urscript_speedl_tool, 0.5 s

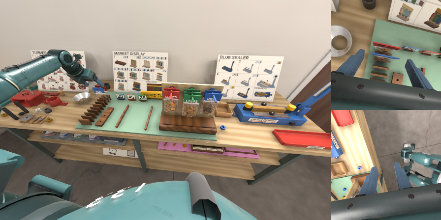R 413 154 160, 0 100 -1, -10 -1 -99, 35. L -422 325 588, 5 87 50, 99 0 -11, 88. Base. Head 14 42. Camera 487, 0 67 74, 100 0 0

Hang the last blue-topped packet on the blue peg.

speedl(in_tool([0.000, 0.000, 0.000, 0.00, 0.00, 0.00]), a=5) # right
rq_move(174) # right
speedl(in_tool([-0.012, -0.002, 0.047, 0.00, 0.00, 0.00]), a=5) # left
rq_move(51) # left
set_base([0.000, 0.000, 0.000])
set_head([0.00, 0.00])
